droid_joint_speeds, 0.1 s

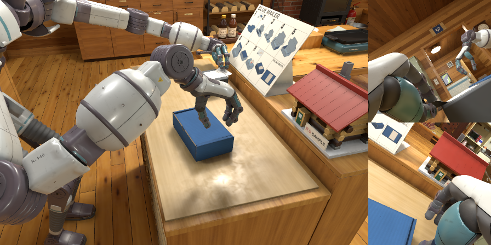R joints 74 51 -33 113 50 -76 26, 768 -262 939, 10 3 -99, 96 26 10, 41, tips 21 27 153, 30 89 154, 6 89 155. L joints 95 45 -79 49 1 79 71, 852 283 876, 14 -84 -52, -9 51 -85, 0, tips 22 -52 152, 30 -70 154, 6 -70 154. Torso joints 384. Base. Camera 675 -920 1388, -1 82 -57, 100 0 -1

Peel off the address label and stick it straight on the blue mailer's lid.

[0.00, 0.00, 0.00, 0.00, 0.00, 0.00, 0.00, 0.65, 0.000, 0.000, 0.000, 0.000, 0.000, 0.000, 0.000, 0.000, 0.000, 0.00, 0.00, 0.00, 0.00, 0.00, 0.00, 0.00, 1.00, 0.001, -0.012, -0.001, 0.000, 0.000, 0.000, 0.000, 0.000, 0.000, 0.000, 0.000, 0.000, 0.00]
